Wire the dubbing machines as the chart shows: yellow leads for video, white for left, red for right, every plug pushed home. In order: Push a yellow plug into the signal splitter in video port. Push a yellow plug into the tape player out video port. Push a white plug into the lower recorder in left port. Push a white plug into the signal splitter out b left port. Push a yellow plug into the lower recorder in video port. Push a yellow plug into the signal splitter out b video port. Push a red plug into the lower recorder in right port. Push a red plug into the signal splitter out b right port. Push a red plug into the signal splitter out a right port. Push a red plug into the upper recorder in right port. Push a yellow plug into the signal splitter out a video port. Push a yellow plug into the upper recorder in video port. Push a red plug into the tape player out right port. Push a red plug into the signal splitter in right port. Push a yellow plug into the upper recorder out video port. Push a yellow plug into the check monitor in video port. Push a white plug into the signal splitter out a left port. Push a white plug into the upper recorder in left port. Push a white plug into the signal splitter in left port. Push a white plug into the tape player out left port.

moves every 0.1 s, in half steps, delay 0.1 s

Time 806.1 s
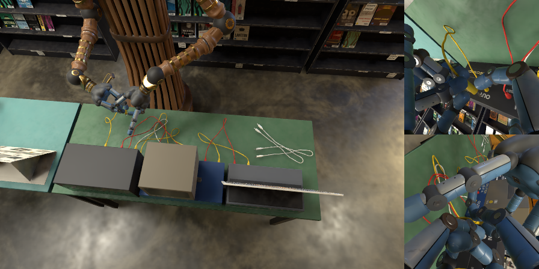C566 R393775409581540458479452415000t500517654i510500679m500476611r490500679e340737543 L395775402433567467567573512020t500521662i630500670m500481661r366500668e522712490

L500500500i515500488m500498501r491500493
Li512500490r491500493
L503498499i508500493
L507494499i505500496r497500497
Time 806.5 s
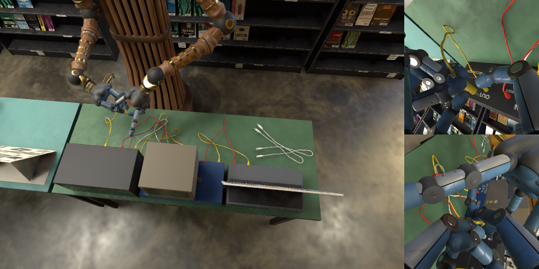C566 R393775409581540458479452415000t500516654i510500679m500476611r490500679e340737543 L396775402433567467567573512025t500523663i640500662m500478662r357500661e523712490

L515486501i505500496e514488503
L524480505r497500497
L530476511r496500496
L534472513
